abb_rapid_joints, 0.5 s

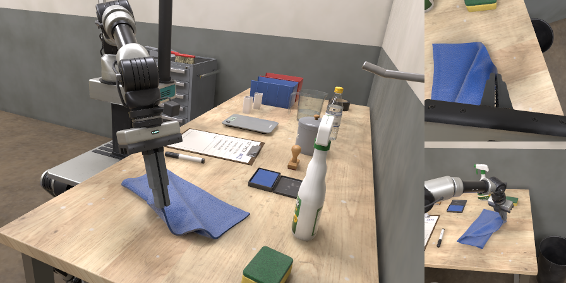R joints -35 70 16 43 -8 51 -21, 574 537 70, 13 31 -94, 90 -44 -2, 3. Torso joints 277. Camera 1121 859 463, -87 -34 -36, -39 92 8
MoveAbsJ [-35.4,69.8,16.5,42.6,-8.3,51.0,-20.6], vmax, fine, tool0;
g_MoveTo 3.3;
Set_torso [276.6];

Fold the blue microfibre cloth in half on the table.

MoveAbsJ [-46.8,65.8,8.8,38.4,-7.9,58.6,8.8], vmax, fine, tool0;
g_MoveTo 5.3;
